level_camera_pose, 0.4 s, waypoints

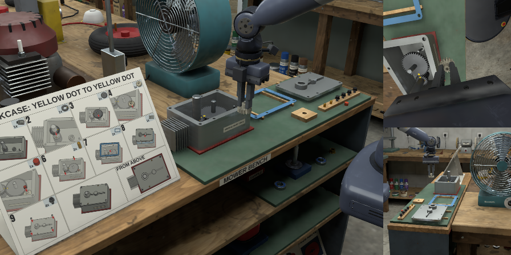R 145 514 1090, -1 100 1, 76 1 -65, 14. Base. Camera 653, 0 48 88, 100 0 0
R536628523499600501576501435014 B500500500

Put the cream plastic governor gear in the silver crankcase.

R531628543500600500567500426000
